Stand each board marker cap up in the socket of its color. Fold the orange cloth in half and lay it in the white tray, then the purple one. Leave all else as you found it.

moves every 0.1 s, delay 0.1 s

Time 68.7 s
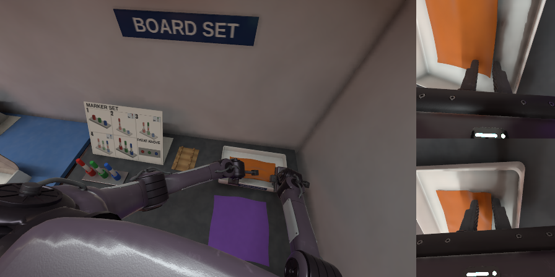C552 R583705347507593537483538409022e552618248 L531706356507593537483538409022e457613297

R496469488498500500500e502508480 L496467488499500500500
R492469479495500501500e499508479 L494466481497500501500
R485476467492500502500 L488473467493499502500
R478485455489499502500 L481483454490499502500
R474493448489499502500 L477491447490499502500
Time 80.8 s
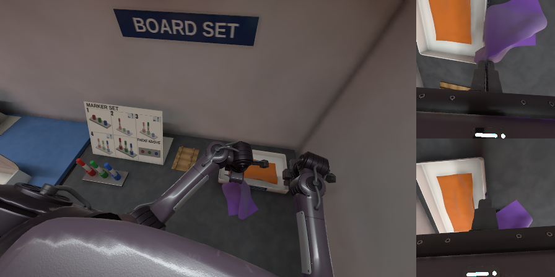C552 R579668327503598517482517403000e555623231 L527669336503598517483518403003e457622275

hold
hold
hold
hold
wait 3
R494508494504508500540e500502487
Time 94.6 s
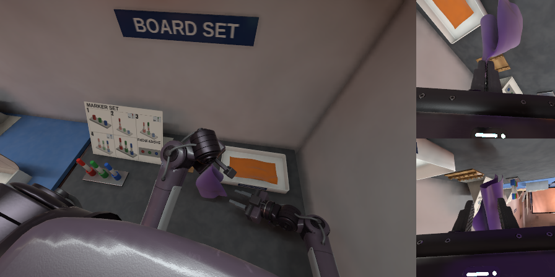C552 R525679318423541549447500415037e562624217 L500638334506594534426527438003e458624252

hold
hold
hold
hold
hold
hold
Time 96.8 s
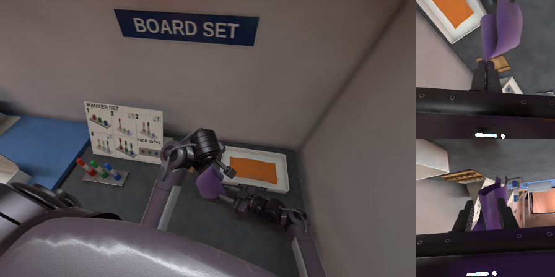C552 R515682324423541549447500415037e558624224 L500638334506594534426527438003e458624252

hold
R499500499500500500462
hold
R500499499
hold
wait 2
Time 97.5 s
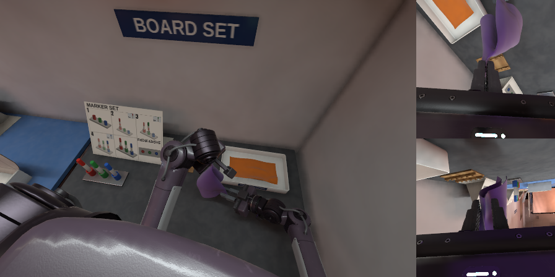C552 R515682324423541549447500415004e558624224 L500638334506594534426527438003e458624252

hold
hold
hold
hold
hold
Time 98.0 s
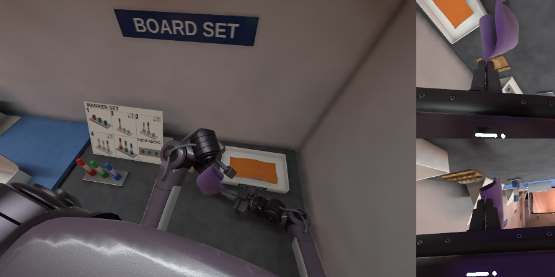C552 R515682324423541549447500415002e558624224 L500638334506594534426527438003e458624252

hold
hold
hold
hold
hold
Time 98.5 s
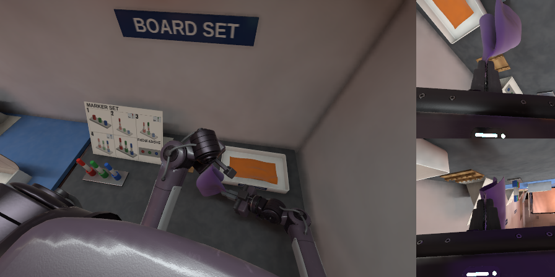C552 R515682324423541549447500415002e558624224 L500638334506594534426527438003e458624252

hold
hold
hold
hold
hold
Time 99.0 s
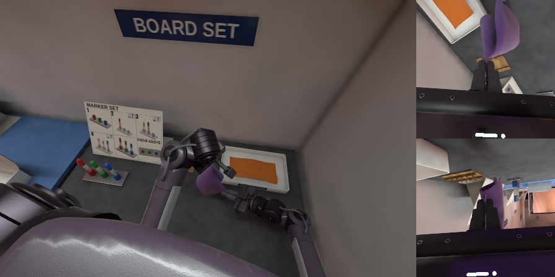C552 R515682324423541549447500415002e558624224 L500638334506594534426527438003e458624252

hold
hold
hold
hold
hold
hold
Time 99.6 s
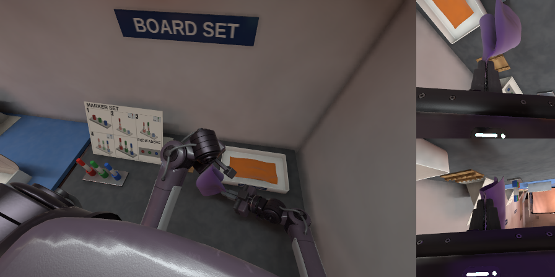C552 R515682324423541549447500415002e558624224 L500638334506594534426527438003e458624252

hold
hold
hold
R505498499503501497500 L501500500500499499500
R511496499507503494500 L503500501499498499500
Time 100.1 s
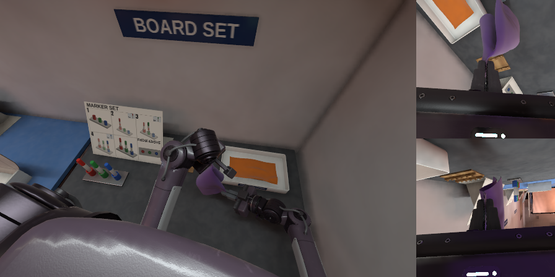C552 R516682324424541550446503416002e558624222 L501638335506594534427527437003e458624252

R517495499511504491500 L504501501499496499500
R521494500513505488500 L505502500499494499500
R526492500513506484500 L507503501498493498500
R529491500513506481500 L508503502498493498500
R532490500513506479500 L509505502498492498500
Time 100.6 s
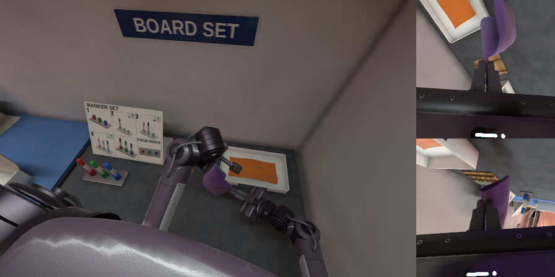C552 R528679325440546566444535425002e558624209 L504640336505595531435527429003e459624256

R535491500511506476500 L509507502497491498500
R537490501507507474500 L511509501497491498500
R538490502504507473500 L512511501497490498500
R537490502499506473500 L513513501497490497500
R536491502494506473500 L513515500497490497500
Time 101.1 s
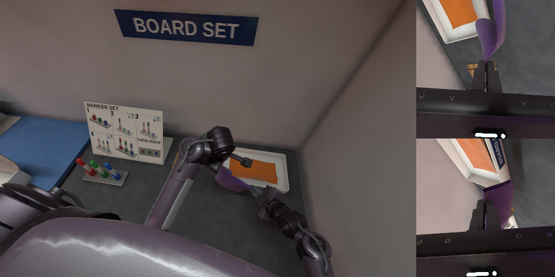C552 R549674326474560576463566435002e558622197 L511646337503596526450524417003e458624262

R535492503490505475500 L513517499497490497500
R533492503486504479500 L514519498497490497500
R531492502482504483500 L515520498497490498500
R529492501479503487500 L516521499497491498500
R526493501478502492500 L515520499498491498500
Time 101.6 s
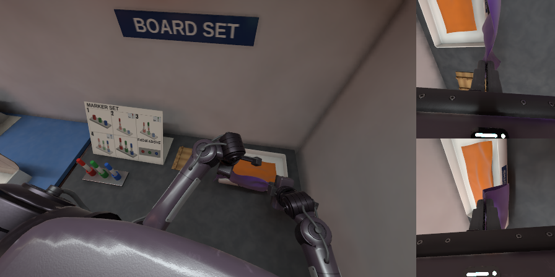C552 R567669327505583555481555419002e565623206 L519657337503598521468521408003e456624268

R523494500478501496500 L515518499498492498500
R519494499479500499500 L513517499498493498500
R515494499481499502500 L511515498498494498500
R511496500485499504500 L509511498499495498500
R508497500489499504500 L507507498499497499500
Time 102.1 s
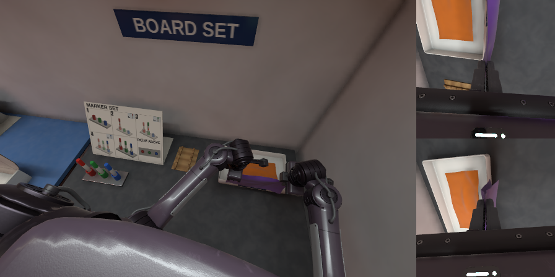C552 R578667327505597523482523404002e556624227 L527666336503598518481518404003e456623273

R504498499494499502500 L503503498
L501500498500499499500
hold
hold
hold
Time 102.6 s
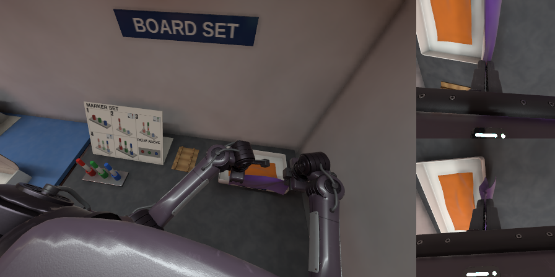C552 R579666327503598517482518403002e555623231 L527667336504598517483518403003e456623274

hold
hold
hold
hold
hold
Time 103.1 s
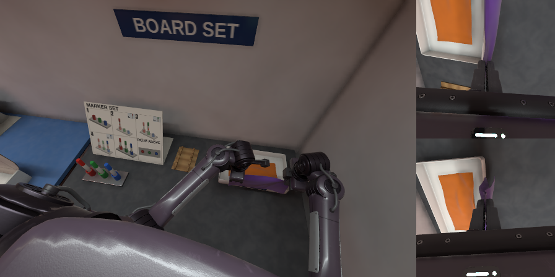C552 R579666327503598517482518403002e555623231 L527667336503598517482518403003e456623273

hold
hold
hold
hold
hold
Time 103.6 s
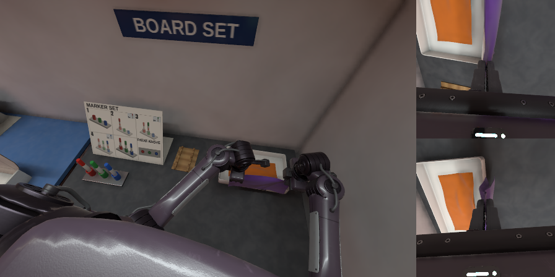C552 R579666327503598517482518403002e555623231 L527667336503598517482518403003e456623273

hold
hold
hold
hold
R502500512501500499500 L502500513502500500500
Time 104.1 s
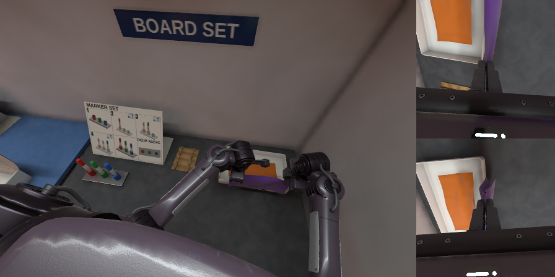C552 R579666327503598517482518403002e555623231 L527667336503598517482518403003e456623273

R504502528503500499500 L505500528504500500500
R507503544506500499500 L508501545506500499500
R509503554508500499500 L509504556507500498500
R510504558509500499500e522480540 L511505560508500498500
R509505557509500498500 L511505558509500498500
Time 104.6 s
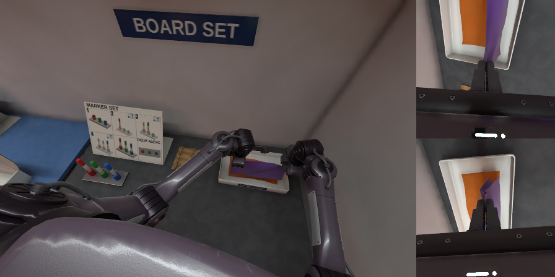C552 R583669351505596527483528406002e565617247 L532669361504596528483528406003e459615292

R509509551508500498500 L510508552508500498500
R509514545508500499500 L507514545507501498500
R507520535507500499500 L506520535507501498500
R503523524506500499500 L503524524506500498500
R500524504 L499525505
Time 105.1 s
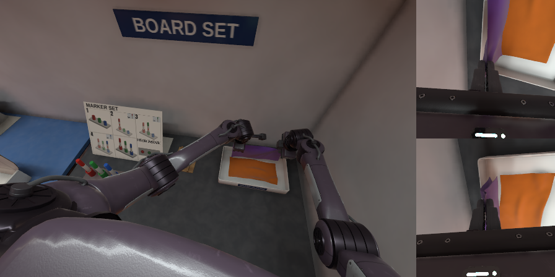C552 R587679374507592539483539410002e569602266 L537679384507592539483540410003e466604305

R497523487 L496524486
R495523477 L495522476
R494520474 L496520474501500500500
R495518473 L496520474
R496518474 L496520475
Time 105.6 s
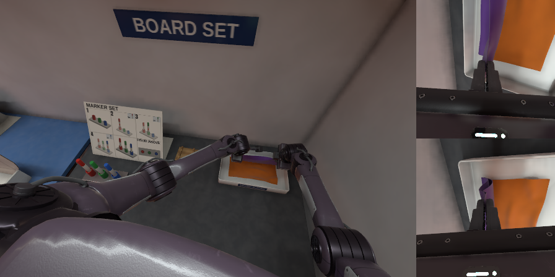C552 R585691365507591540483541410002e567610258 L535691374507591540483541410003e463609301

R495519474 L495519475
R494518474e502511481 L495518475499500500500
R495517475499500500500 L495517476
R496517477498500500500 L495516478498500500500
R496516480498500500500 L495515480
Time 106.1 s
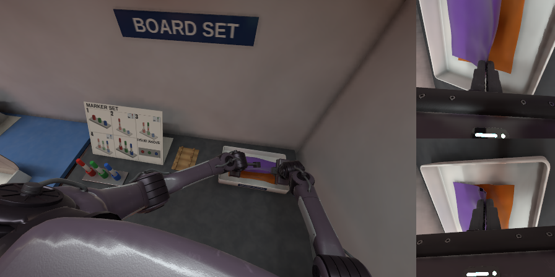C552 R583702351507592538483539409002e567616247 L533702361507592539483539410003e458614296

R496513483 L496514482498500500500
R497507489499500500500 L498507489
hold
L499499499
hold
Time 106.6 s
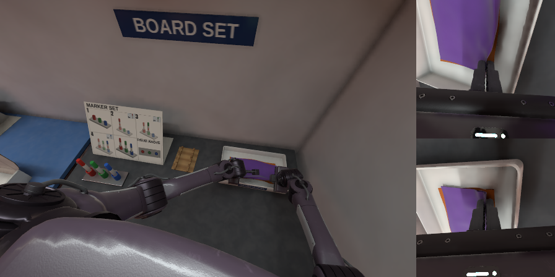C552 R582705347507593537483537409002e567618244 L532706357507593537483538409003e458615294

hold
L499499499
R499499498
hold
L499498499
R500498499
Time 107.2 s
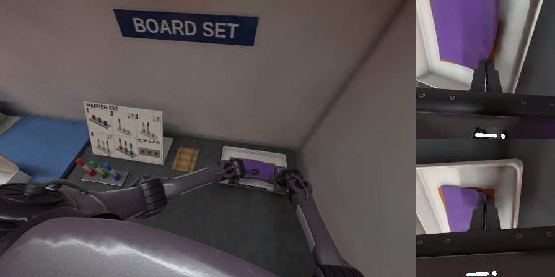C552 R582706347507593537483537409002e567618244 L532706357507593537483538409003e458615294

L499499499
hold
hold
R499499499500500500519 L499499499500500500520
hold
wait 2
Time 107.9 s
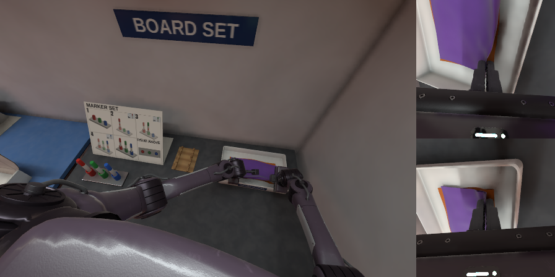C552 R582705347507593537483537409002e567618244 L531706356507593537483538409004e457615294

hold
hold
hold
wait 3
R499486496500500500518 L499486497500500500518
R498474493 L499473494
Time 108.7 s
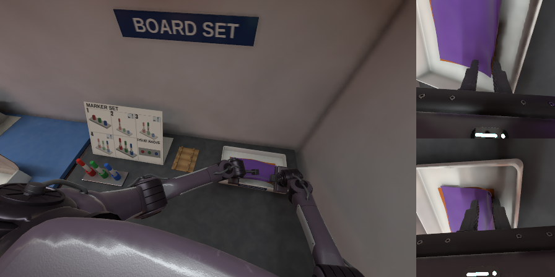C552 R582705346507593536483537409021e566619242 L531705356507593537483537409023e456615293

R498466487 L497466488
R497463480 L494463481
R495463471 L493462472
R493465464e495508463 L492464465
R492466460e493506462 L492466461
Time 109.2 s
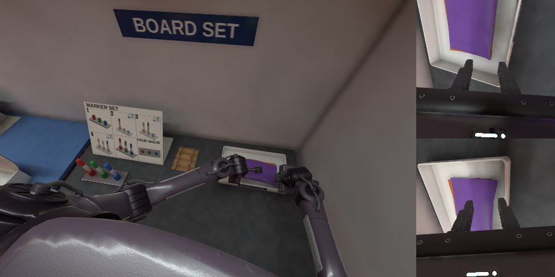C552 R580686336507593537483538409039e564623224 L529686346508593537483538409041e443619287

R492467461 L493468461
R494474468 L494475467500500501500
R496482478 L495482477
R498490489 L497491488
L499497496
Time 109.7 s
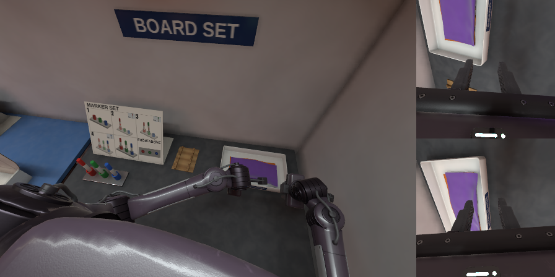C552 R577672321507593537483538409039e559625212 L526672331507593537483538409041e436620283

hold
hold
hold
hold
hold
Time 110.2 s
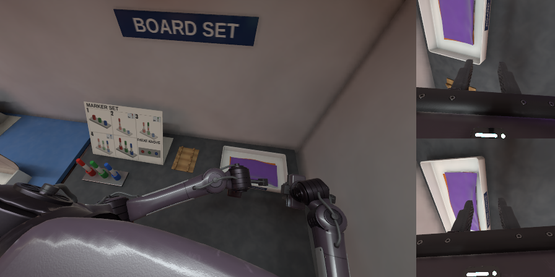C552 R577672320507593537483537409039e558625211 L526671330507593537483538409041e436620282

R499500499 L500500499
L500500499
hold
hold
hold
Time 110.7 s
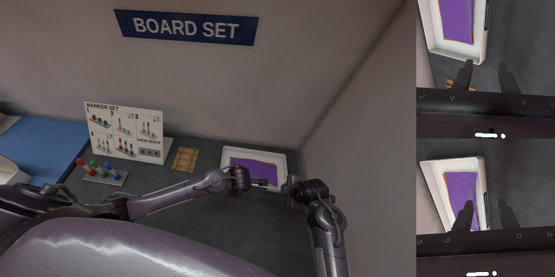C552 R577672320507593537483537409039e559625211 L526672330507593537483538409041e436620283

hold
hold
hold
hold
hold
